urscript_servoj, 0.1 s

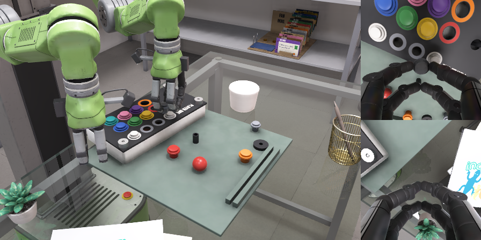R joints 7 -28 91 44 52 -139 89, 461 -248 114, -3 -2 -100, 73 -68 -1, 0, tips 18 -4 147, 18 6 147, -18 6 146, -18 -5 146. L joints -26 -5 59 60 117 151 67, 473 6 104, 0 0 -100, -24 97 0, 22, tips 18 19 146, 18 -19 146, -18 -7 143, -18 7 143. Torso joints 667. Base. Camera 912 -600 551, -47 69 -55, 84 55 -2
servoj([0.1158, -0.4916, 1.5924, 0.7690, 0.9065, -2.4282, 1.5588]) # right
rq_move(255) # right
set_thumb([0.018, -0.004, 0.147]) # right
set_index([0.018, 0.006, 0.147]) # right
set_middle([-0.018, 0.006, 0.146]) # right
set_ring([-0.018, -0.005, 0.146]) # right
servoj([-0.4554, -0.0934, 1.0328, 1.0508, 2.0494, 2.6295, 1.1746]) # left
rq_move(211) # left
set_thumb([0.018, 0.019, 0.146]) # left
set_index([0.018, -0.019, 0.146]) # left
set_middle([-0.018, -0.007, 0.143]) # left
set_ring([-0.018, 0.007, 0.143]) # left
set_torso([0.667])
set_base([0.000, 0.000, 0.0000])

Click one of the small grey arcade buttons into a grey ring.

servoj([0.1157, -0.4911, 1.6005, 0.7652, 0.9125, -2.4359, 1.5647]) # right
set_thumb([0.018, 0.006, 0.142]) # right
set_index([0.018, -0.008, 0.140]) # right
set_middle([-0.018, -0.006, 0.140]) # right
set_ring([-0.018, 0.009, 0.140]) # right
servoj([-0.4876, -0.1083, 1.0213, 1.0559, 2.0877, 2.5914, 1.2413]) # left
rq_move(241) # left
set_thumb([0.018, 0.011, 0.143]) # left
set_index([0.018, -0.007, 0.142]) # left
set_middle([-0.018, -0.006, 0.142]) # left
set_ring([-0.018, 0.006, 0.142]) # left
set_torso([0.663])
set_base([0.000, 0.000, -0.0001])
